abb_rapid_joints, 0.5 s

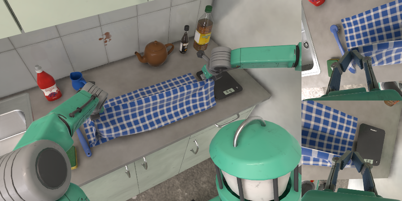R joints 133 35 50 103 93 68 -123, 587 -288 167, 41 -19 -89, 0 -98 21, 3. L joints 147 14 24 100 -56 -43 47, 595 254 167, 40 13 -91, 0 -99 -14, 3. Torso joints 304. Base. Camera 63 224 884, 55 -24 -80, -40 -92 0
T_ROB_R: MoveAbsJ [132.9,35.4,50.2,102.7,93.1,68.5,-122.6], vmax, fine, tool0;
T_ROB_R: g_MoveTo 3.1;
T_ROB_L: MoveAbsJ [147.0,14.0,23.6,99.7,-56.3,-42.7,46.7], vmax, fine, tool0;
T_ROB_L: g_MoveTo 3.1;
Set_torso [304.5];
Set_base [0.0,0.0,0.0];

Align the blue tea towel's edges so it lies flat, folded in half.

T_ROB_R: MoveAbsJ [133.2,35.6,50.2,103.3,93.0,68.6,-122.4], vmax, fine, tool0;
T_ROB_R: g_MoveTo 0.2;
T_ROB_L: MoveAbsJ [147.5,14.0,23.4,100.3,-56.5,-42.4,47.0], vmax, fine, tool0;
T_ROB_L: g_MoveTo 0.0;
Set_base [49.8,2.6,0.1];
